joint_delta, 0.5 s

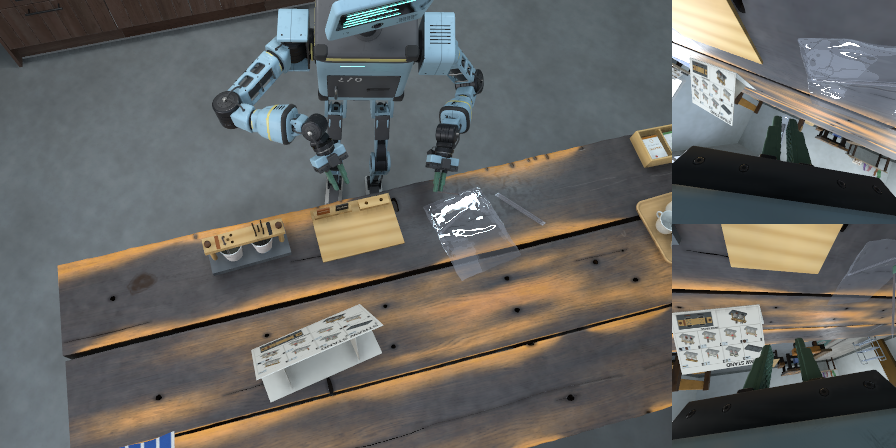R joints 105 41 -77 117 64 -67 43, 530 -79 1110, 57 40 -72, -58 81 0, 32. L joints 0 33 -5 133 10 -46 38, 439 283 899, 88 -14 -46, 3 97 -24, 9. Torso joints 470. Base. Camera 1390 -88 2741, -40 0 -92, -1 100 0

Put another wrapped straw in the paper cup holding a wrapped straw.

R528345514435572513417500 L529458413458402697422497
